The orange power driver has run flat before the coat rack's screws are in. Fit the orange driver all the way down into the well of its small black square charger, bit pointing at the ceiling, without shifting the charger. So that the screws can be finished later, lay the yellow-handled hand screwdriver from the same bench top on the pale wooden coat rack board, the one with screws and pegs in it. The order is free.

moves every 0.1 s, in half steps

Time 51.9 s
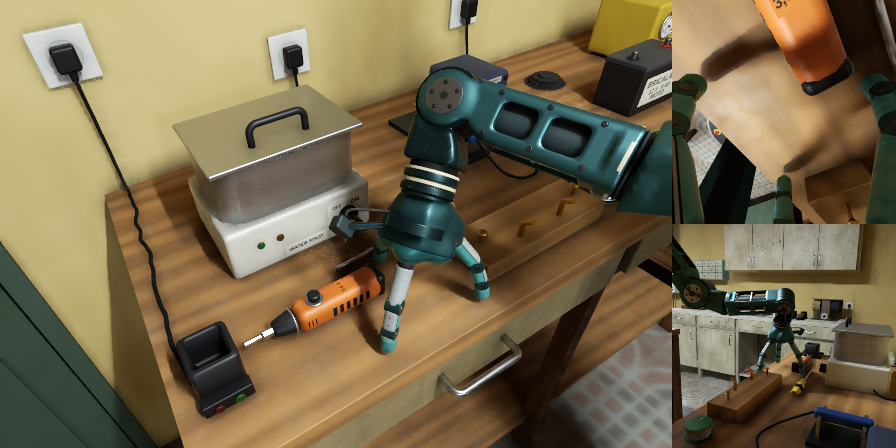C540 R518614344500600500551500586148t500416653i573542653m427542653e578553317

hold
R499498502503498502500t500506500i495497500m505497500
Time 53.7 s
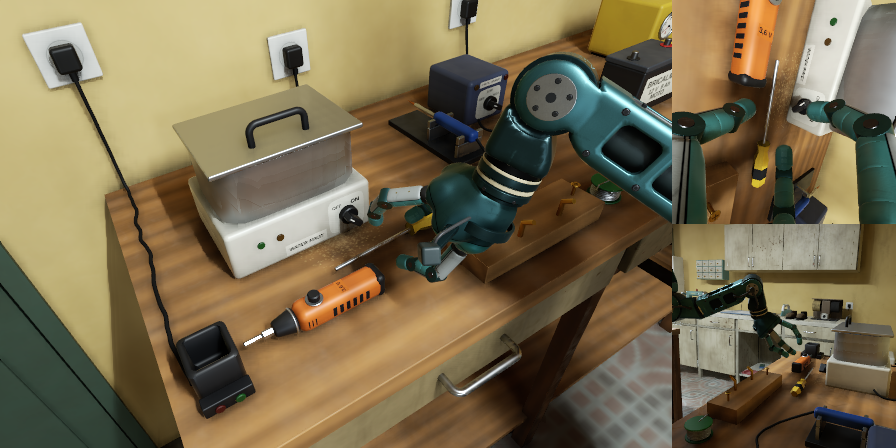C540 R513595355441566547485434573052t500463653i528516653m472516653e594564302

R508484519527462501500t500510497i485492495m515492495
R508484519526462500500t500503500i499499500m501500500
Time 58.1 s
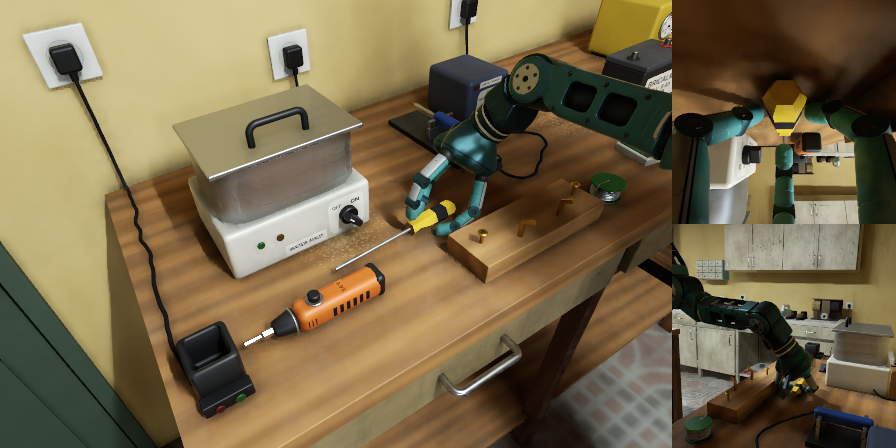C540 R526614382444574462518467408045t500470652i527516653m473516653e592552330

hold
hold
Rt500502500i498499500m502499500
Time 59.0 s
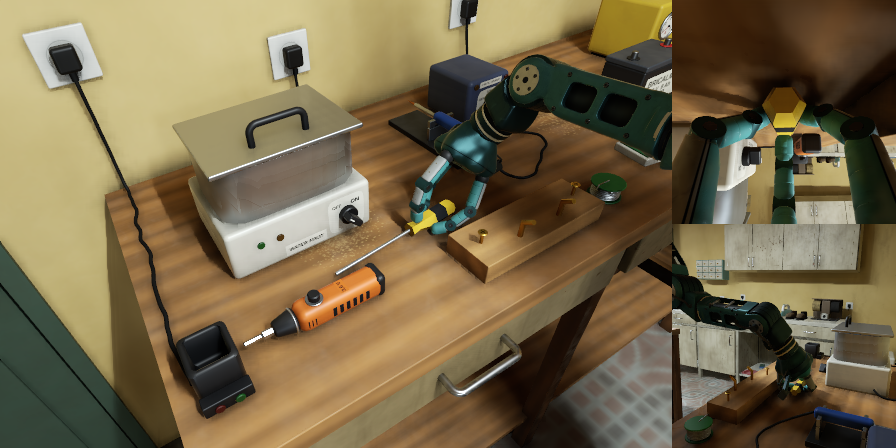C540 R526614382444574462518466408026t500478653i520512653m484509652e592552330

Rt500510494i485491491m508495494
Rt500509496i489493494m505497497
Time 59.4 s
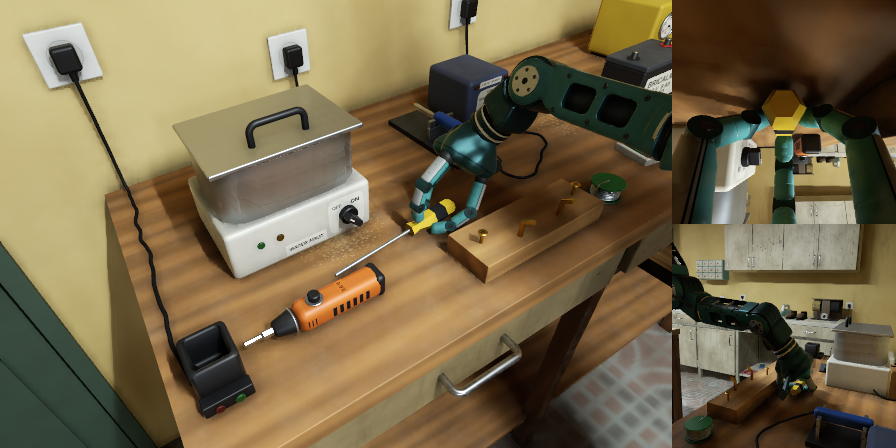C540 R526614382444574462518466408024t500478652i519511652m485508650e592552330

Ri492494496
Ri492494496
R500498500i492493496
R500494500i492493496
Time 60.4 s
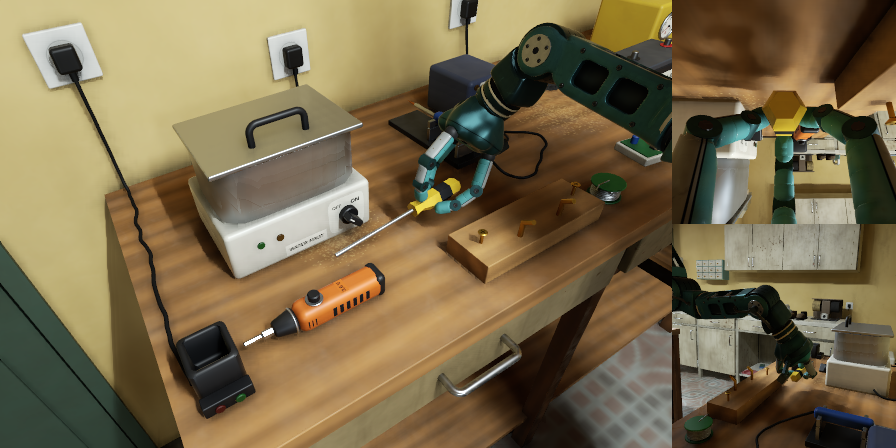C540 R528603382444574463517467407024t500478652i519511652m485509650e594554328

R546446503500502500500t500511495i488489493m504497498
R560454504500504500500i489489493m503497498
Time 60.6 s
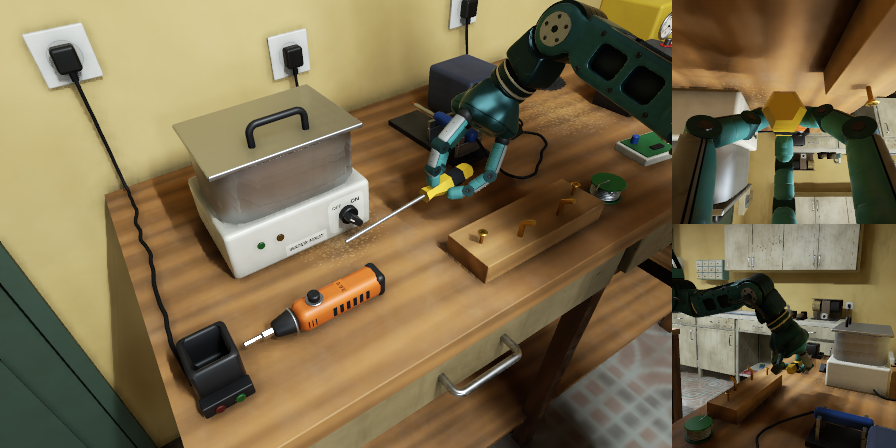C540 R533597382444574464516467407024t500478651i519511652m486508650e596555327

R570466504498504499500i489489494m503497499
R576476506i489489493m503497499
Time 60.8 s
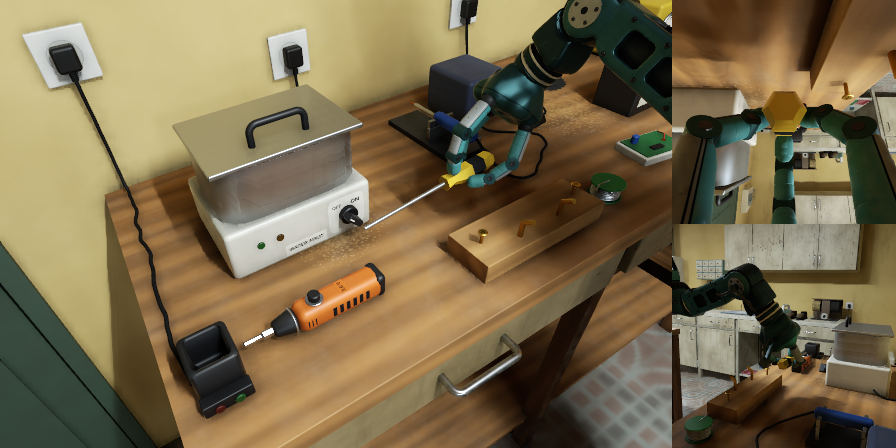C540 R538594383443575465514467407024t500478651i519511652m486508650e600557326

R581486507499502502500i489489493m503497499
R583492507500504500500i489489493m502497499
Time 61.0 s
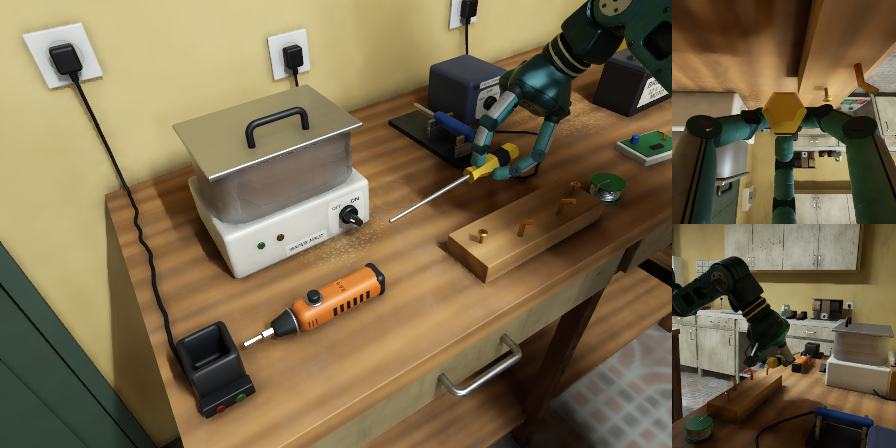C540 R549591384443574466513467407024t500478651i519511652m486508651e604558326

R582496506498504499500i489488493m502498499
R573502507i489488493m502498499
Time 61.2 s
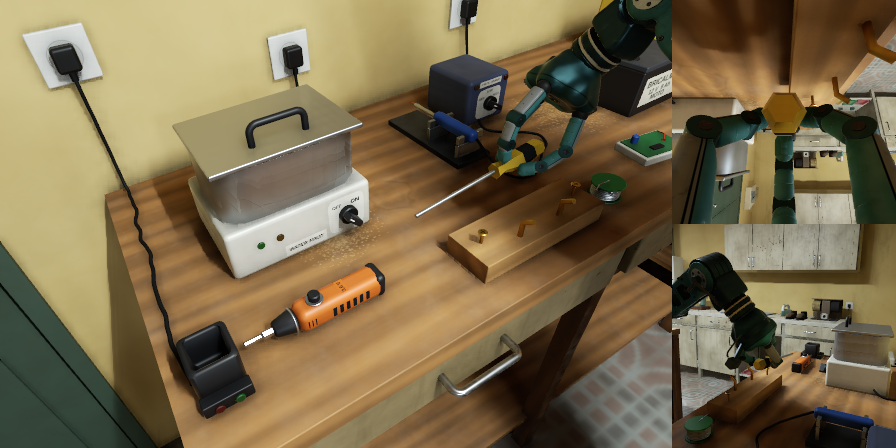C540 R558591384442574466511467406024t500478651i519511652m486508651e607559325

R563504506500502500500i489488493m502498499
R546506503i489488493m502498499
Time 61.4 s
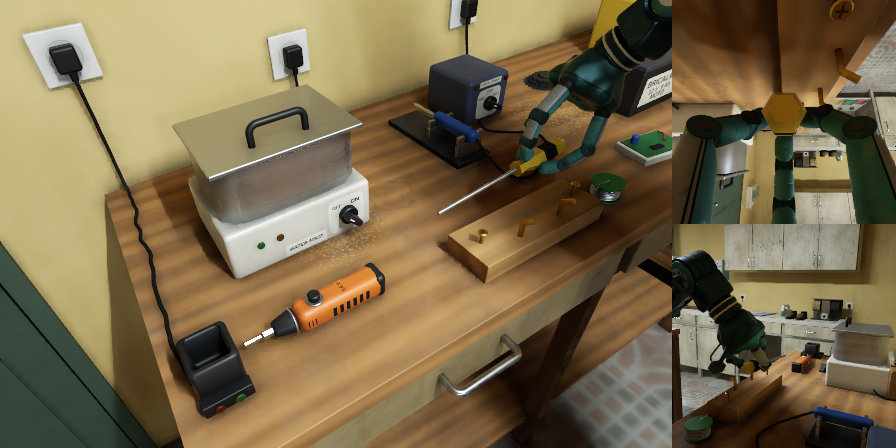C540 R564591385442574467511467406024t500478651i519511652m486508651e610559324

R529504502i489488493m501498499
R514502501i489488493m501498499
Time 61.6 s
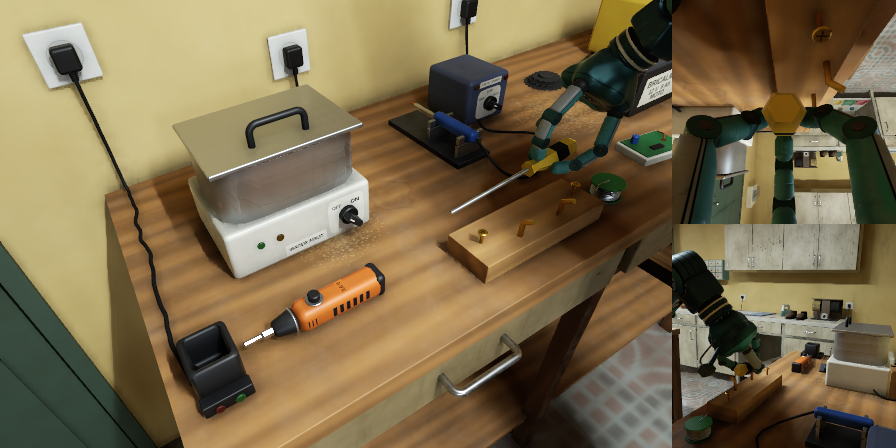C540 R569592385442574467511467406024t500478651i519511652m486508651e612559324

Ri489488493m501498499
Ri489488493m501498499
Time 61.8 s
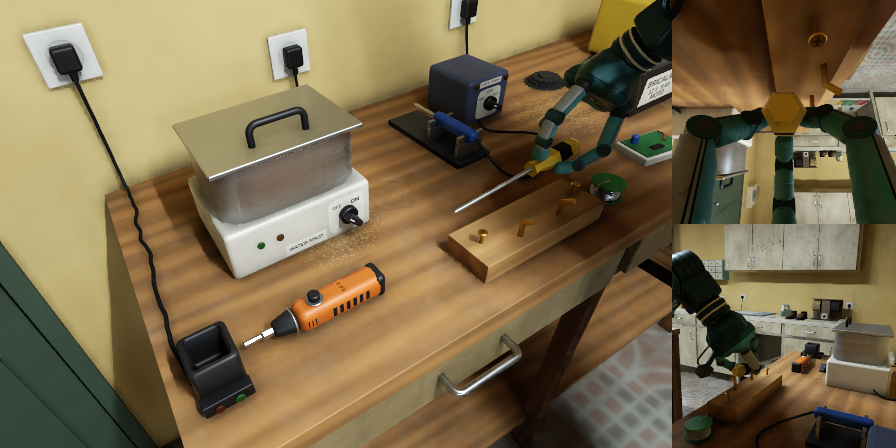C540 R569592385442574467511467406024t500478651i519511652m485508650e612559324

Ri489488493m501498499
Ri489488493m501498499
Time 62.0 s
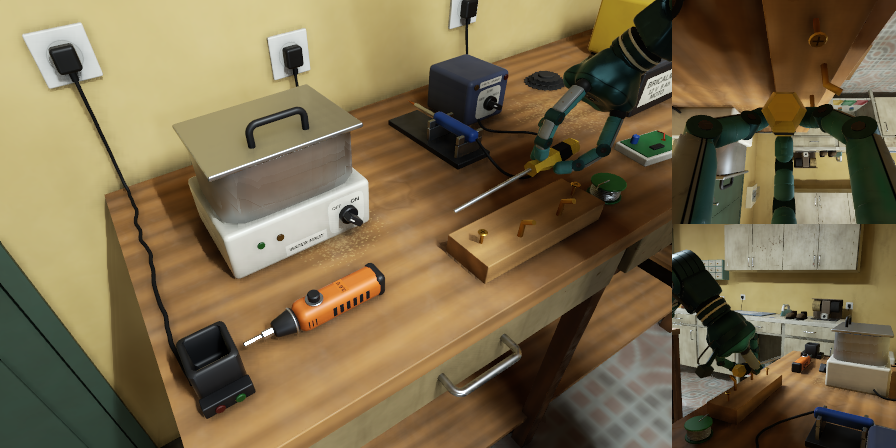C540 R569592385442574467511467406024t500478651i519511652m485508650e612559324

R500504500i489488493m501498500
R500512500i489487493m501498500
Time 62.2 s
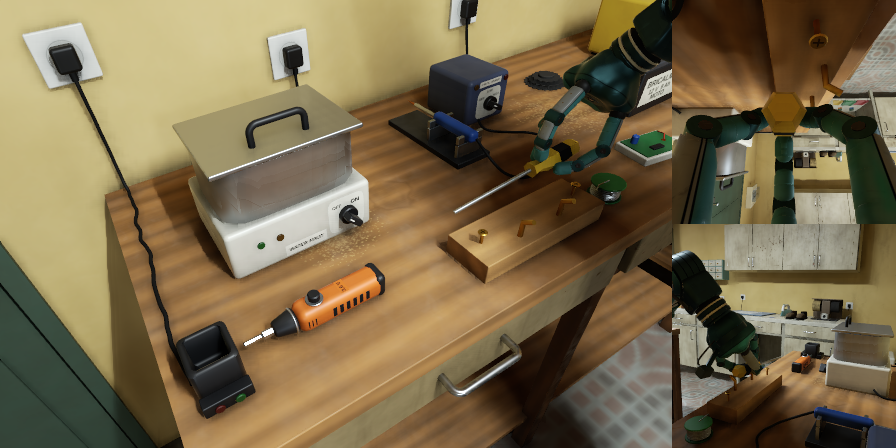C540 R569593385442574467511467406024t500478651i519511652m485509651e612559324

R500522500499502502500i489487493m501498500
R500528500t501511495i489487493m501498499
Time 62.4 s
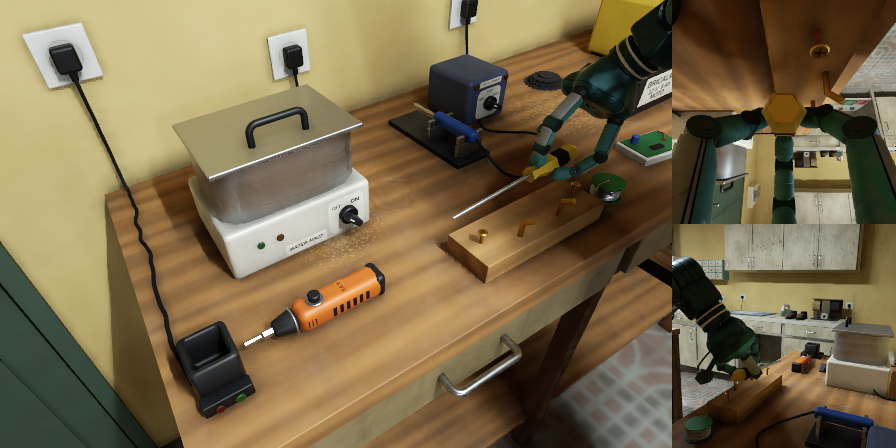C540 R569595385441574467510466406024t500478651i519511652m485509651e612560324

R501532498499500502500t501511495i489487493m501498499
R502532501t501511495i489487493m501498499
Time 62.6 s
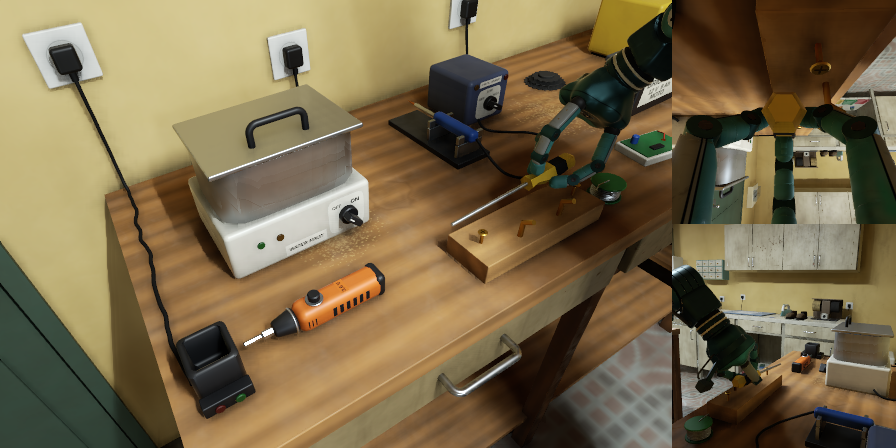C540 R569598385441573466511466407024t500478651i519511652m485508651e612560323

R502530501t501511495i489487493m501498500
R500526500t501511495i489487493m501498500
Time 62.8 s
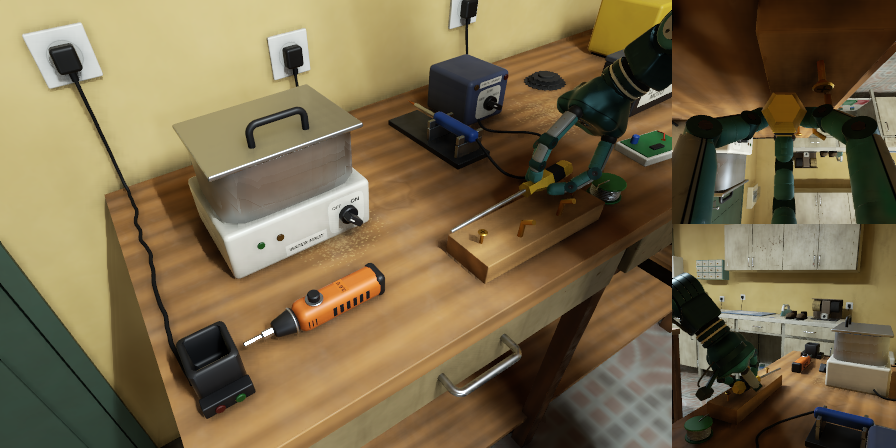C540 R569601385441573466511466407024t500478651i519511652m485509651e612560323

R501522498t501511495i489487493m501498499
R500516500t501511495i489487493m501498499
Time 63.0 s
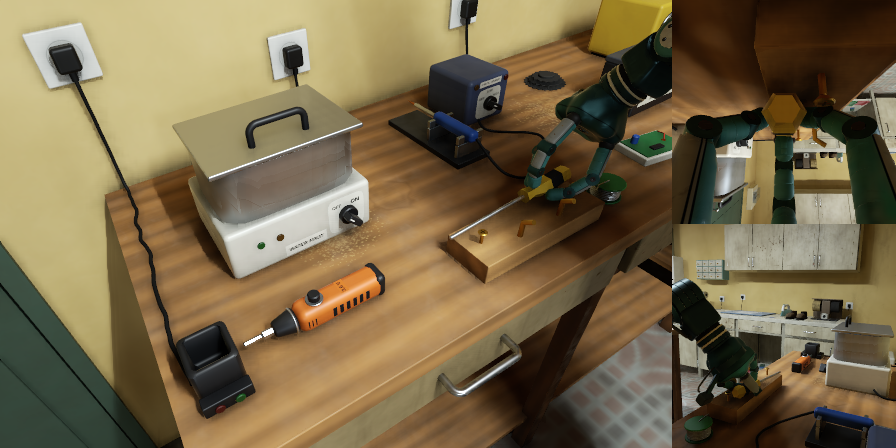C540 R569604385441573466511466407024t500478651i519511652m485508651e612560323

R500510500t501511495i489487493m501498499
R500506500t501511495i489487493m501498500
